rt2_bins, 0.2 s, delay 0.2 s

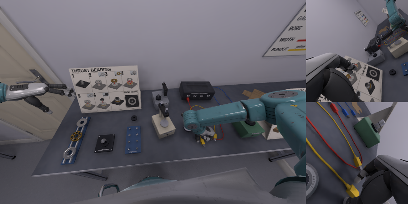R 292 -327 18, -21 -3 -98, -7 -100 5, 23, tips 15 20 124, 15 73 125, 7 43 74. L 460 330 271, 16 -30 -94, -44 83 -34, 96, tips 15 12 123, 21 -106 124, 4 -106 125. Base. Camera 118 -12 600, 65 -10 -75, -16 -99 0

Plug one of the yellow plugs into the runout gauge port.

0 128 128 128 128 128 128 215 128 129 128 128 126 128 128 128 128 128 128 128 128 128 128 0 128 128 128 128 128 128 128 128 128 128 128 128
